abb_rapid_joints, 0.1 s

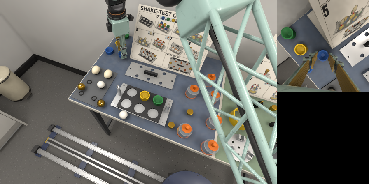R joints 40 53 70 0 57 95, 765 -623 28, 0 0 -100, -71 70 0, 50. Torso joints 59. Base. Camera 404 -31 680, 20 -47 -86, -92 -39 0
MoveAbsJ [40.2,53.0,70.4,-0.2,56.7,94.6], vmax, fine, tool0;
g_MoveTo 49.8;
Set_torso [59.0];
Set_base [0.0,0.0,0.0];

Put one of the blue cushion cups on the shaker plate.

MoveAbsJ [40.2,52.4,70.1,-0.2,57.5,94.6], vmax, fine, tool0;
g_MoveTo 46.0;
Set_base [-0.1,0.0,0.0];
